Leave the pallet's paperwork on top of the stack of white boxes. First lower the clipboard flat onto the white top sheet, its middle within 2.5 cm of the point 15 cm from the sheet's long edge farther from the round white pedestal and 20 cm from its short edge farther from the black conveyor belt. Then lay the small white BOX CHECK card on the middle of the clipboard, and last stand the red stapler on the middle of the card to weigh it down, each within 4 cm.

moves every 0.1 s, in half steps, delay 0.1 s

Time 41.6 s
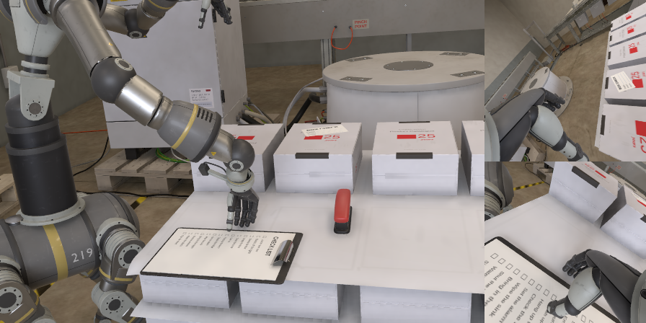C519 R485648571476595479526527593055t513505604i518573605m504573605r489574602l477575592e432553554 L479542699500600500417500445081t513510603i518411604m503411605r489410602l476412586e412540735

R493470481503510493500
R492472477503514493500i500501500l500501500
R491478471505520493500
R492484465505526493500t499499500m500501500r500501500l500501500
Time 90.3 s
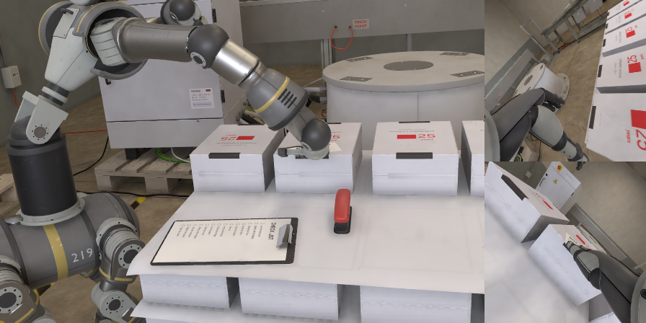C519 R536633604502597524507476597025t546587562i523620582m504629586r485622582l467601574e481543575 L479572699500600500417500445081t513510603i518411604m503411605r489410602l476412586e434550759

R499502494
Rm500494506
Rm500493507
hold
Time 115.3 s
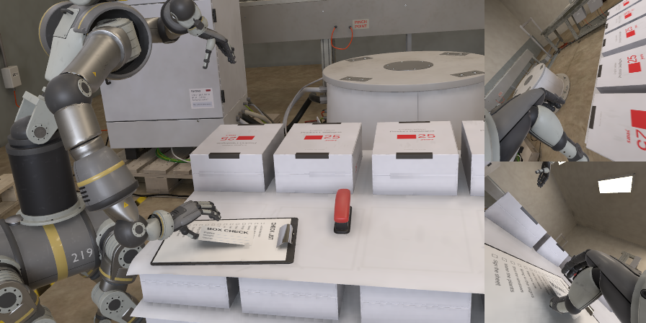C519 R468644563553573543557432546044t513511604i518567605m503568605r489568602l477570592e408558549 L479572699499600500417500445081t513510603i518411604m503411605r489410602l476412586e434550759

hold
R498500502t500499500
R494500503498500502500i500501500m500501500r500501500l500501500
R490500502497500505500t500499500
R488498502497500505500t500499500i500502500r500501500l500501500
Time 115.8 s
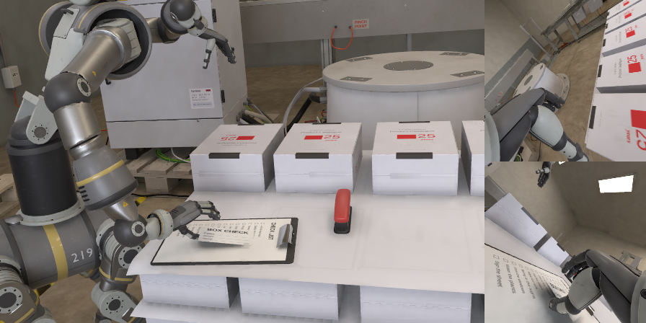C519 R468644563552574543557432546046t513510604i518568605m503569605r489569602l477571592e407558549 L479572699499600500417500445081t513510603i518411604m503411605r489410602l476412586e434550759

R486498502497500505500t500499500m500501500r500501500l500501500
R485500505497500505500t500498500m500501500r500501500
R485500505495500505500m500501500r500501500l500501500
R487498504497500505500i500501500m500501500r500501500
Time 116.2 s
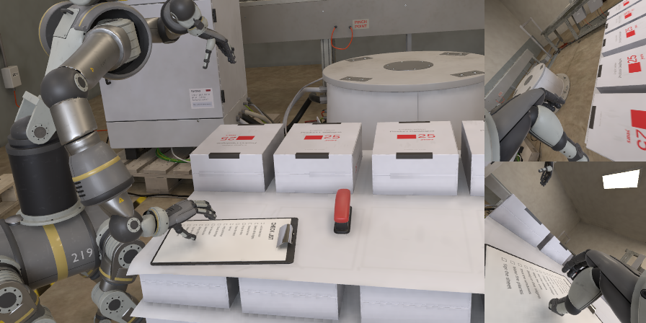C519 R465644564550577540560436548048t513509604i518570605m503570605r489570602l476572592e406555548 L479572699499600500417500445081t513510603i518411604m503411605r489410602l476412586e434550759

R490498504r500501500
R494500501498500502500
R496500501
hold
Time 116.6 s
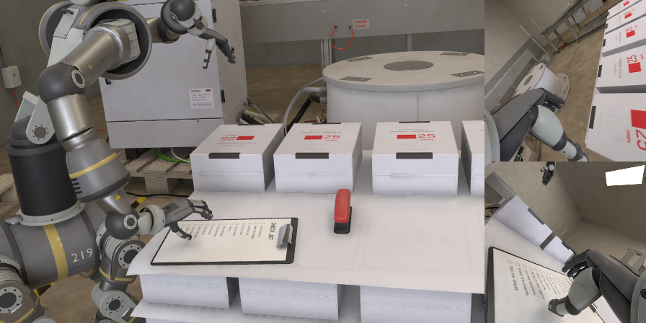C519 R463644564548579539561438549050t512508604i518570605m503570605r489571602l476572592e405552548 L479572699499600500417500445081t513510603i518411604m503411605r489410602l476412586e434550759

hold
hold
R504488501496502503500t500499500i500501500m500501500r500501500l501501500
R509472503495504507500t500498500m500502500r500502500l501502500
R515454504492506511500i500502500
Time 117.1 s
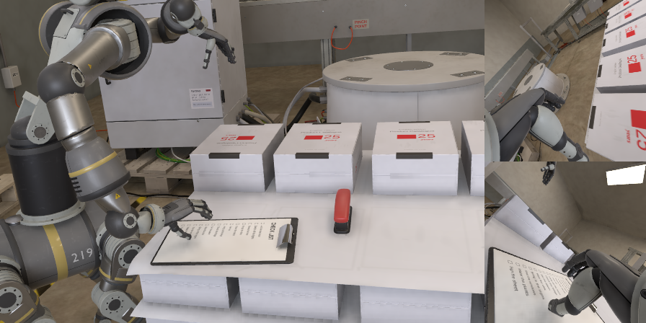C519 R463643565548579538562439550050t512508604i518571605m503570605r489571602l476573592e405551548 L479572699499600500417500445081t513510603i518411604m503411605r489410602l476412586e434550759

R521442503490510514500l500501500
R527442502490512516500t500498500i500502500m500502500r500502500l500501500e474432504
R533448503490514516500e461450508
R541460505490516516500t500498500i500502500m500502500l500501500e467468509
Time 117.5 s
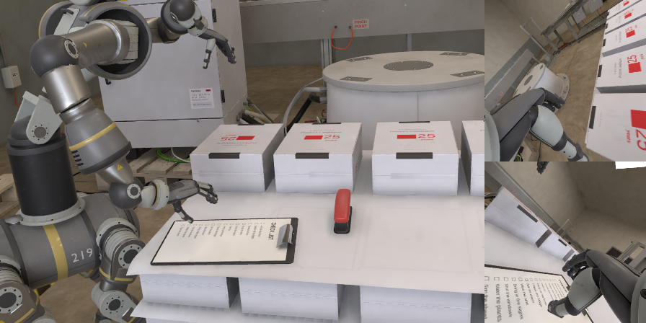C519 R467632565542586530571449549054t512506604i518573605m503572605r489573602l477575592e403537548 L479572699499600500417500445081t513510603i518411604m503411605r489410602l476412586e434550759

R548472508490516516500r500501500l500501500e481482507
R559478511492518515500l500501500e488496504
R564480510492520513500t500499500m500501500r500501500l500501500e496506501
R569484511492522513500e510512496
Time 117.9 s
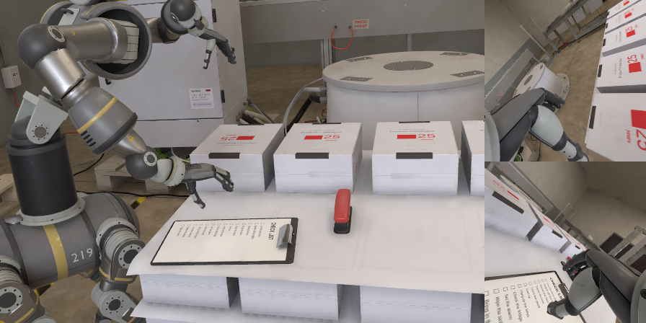C519 R477625566534592519582461543057t512505604i518574606m503574605r489574602l477576591e399532549 L479573699499600500417499445081t513510603i518411604m503411605r489410602l476412586e434550759

R575488512494524513500t500499500i500501500r500501500l500501500
R579488513496524513500
R583490513496524513500
R587490514494524513500
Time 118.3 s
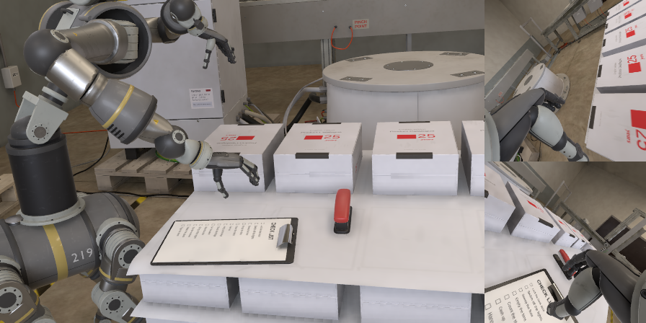C519 R492623568527596510591471530059t512504604i518575606m503575605r489575602l477576591e403535548 L479572699500600500417500445081t513510603i518411604m503411605r489410602l476412586e434550759

R591492513496524513500t500499500m500501500r500501500l500501500
R589492514496524513500
R585494514496524511500
R581498513498522511500
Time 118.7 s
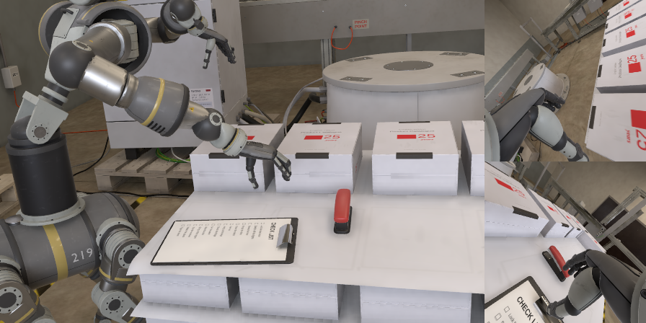C519 R513621571517598503598483512060t512503604i518575606m503575605r489576602l477577591e420545546 L479572699500600500417500445081t513510603i518411604m503411605r489410602l476412586e434550759

R579504511498520511500
R579508511498520511500e591510513
R577508512500520510500
R575510512500520510500
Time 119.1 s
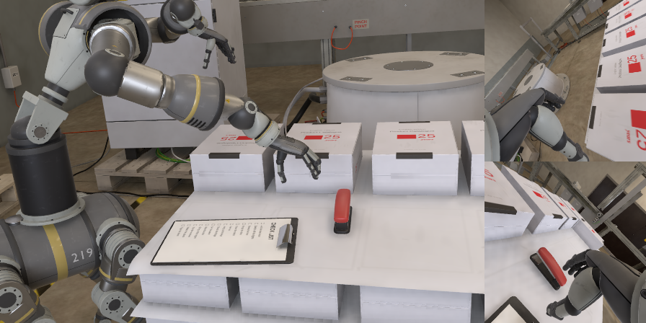C519 R528622573510599500599490498060t512503604i518575606m503576605r489576602l477577591e433547548 L479572699500600500417500445081t513510603i518411604m503411605r489410602l476412586e433550759

R573514514502518510500
R569518515501516508500
R563520512501514506500
R548516506499510504500
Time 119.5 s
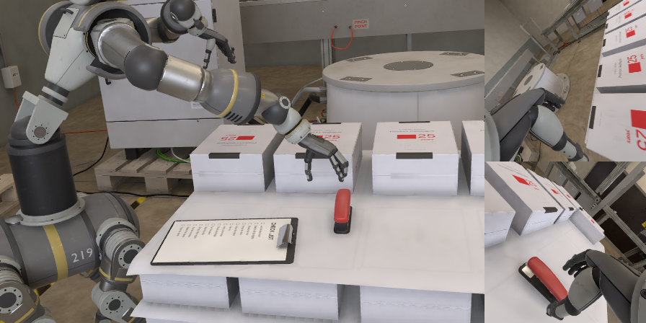C519 R543625576503600500599497485060t512503604i518575606m503576605r489576602l477577591e452547554 L479572699500600500417500445081t513510603i518411604m503411605r489410602l476412586e433550759

R531512503501508504500
R514506500500504502500
hold
R500500500
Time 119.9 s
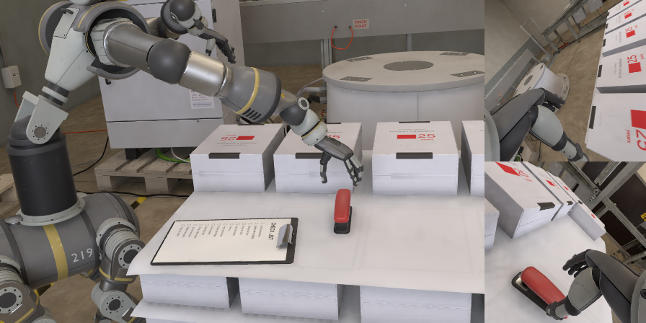C519 R551627577500600500598500479060t512503604i518575606m503576605r489576602l477577591e462546559 L479572699500600500417500445081t513510603i518411604m503411605r489410602l476412586e433550759

hold
hold
R500504500
R502508500t500501500i500499500m500499500r500499500l500499500
R502516500t500505500i500498500
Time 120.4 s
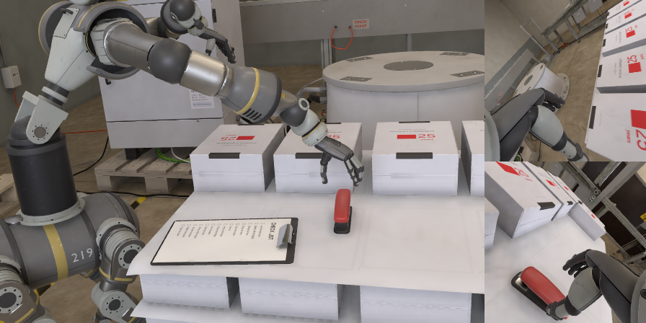C519 R551628577500600500598500479060t512503604i518575606m503576605r489576602l477577591e462546559 L479572699500600500417500445081t513510603i518411604m503411605r489410602l476412586e433550759

R500522500t500501500i500499500
R500528498t500504500i500499500m500498500r500498500
R502530498t500501500i500499500l499502500
R502532500t500504500m500499500r500498500
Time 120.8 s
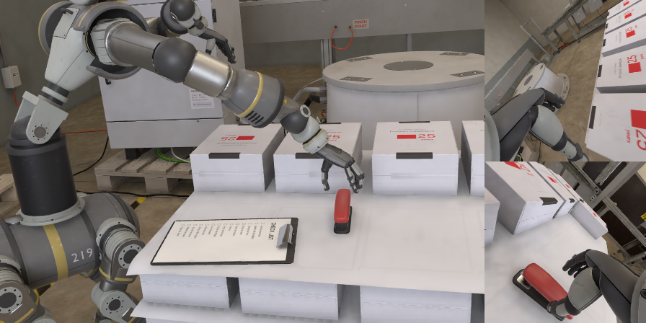C519 R551633577500600500598500479055t513506604i518574605m503574605r489575602l477573592e464546560 L479572699500600500417500445081t513510603i518411604m503411605r489410602l476412586e433550759

R502532502t500508500i500496500m500498500r500498500l500501500
R502528502t500501500i499500500m500499500
R504524499t500498500i500499500m500499500l500499500
R502518500500502500500m500499500
